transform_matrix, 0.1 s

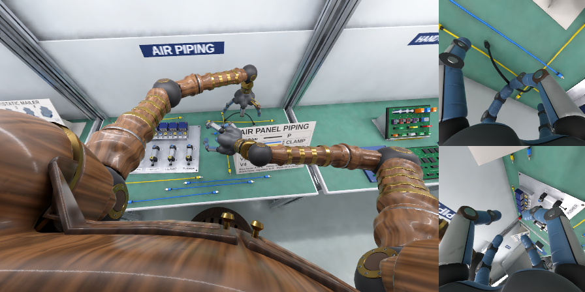R 497 150 277, 48 74 -48, -87 46 -16, 69, tips 0 -44 178, 45 0 179, 0 44 179, -45 0 179. L 800 49 130, 0 0 -100, -99 -13 0, 0, tips 0 7 164, 115 0 177, -1 -10 163, -116 0 177. Base. Camera 103 17 870, 49 13 -86, 25 -97 0
right matrix: -0.101 -0.873 0.477 0.497 -0.496 0.460 0.736 0.150 -0.862 -0.162 -0.480 0.277; gripper: 0.069; thumb: 0.000 -0.044 0.178; index: 0.045 0.000 0.179; middle: 0.000 0.044 0.179; ring: -0.045 0.000 0.179
left matrix: 0.127 -0.992 0.001 0.800 -0.992 -0.127 0.003 0.049 -0.003 -0.002 -1.000 0.130; gripper: 0.000; thumb: 0.000 0.007 0.164; index: 0.115 0.000 0.177; middle: -0.001 -0.010 0.163; ring: -0.116 0.000 0.177
base: 0.000 0.000 0.000

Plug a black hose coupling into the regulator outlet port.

right gripper: 0.070; middle: 0.000 0.045 0.179
left matrix: 0.127 -0.992 0.002 0.800 -0.992 -0.127 0.004 0.049 -0.004 -0.002 -1.000 0.130; thumb: 0.000 -0.011 0.146; middle: 0.000 0.017 0.138
